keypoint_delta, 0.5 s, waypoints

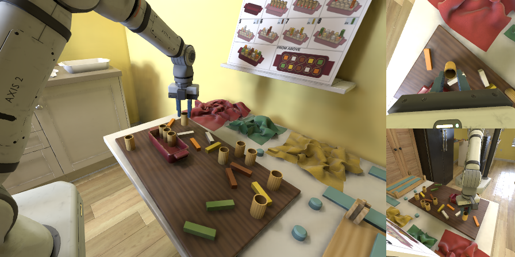R -32 316 658, 0 100 0, 98 0 -18, 30. Camera 404, 1 51 86, 100 -1 0

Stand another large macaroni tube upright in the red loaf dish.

R483444386504499500494500502
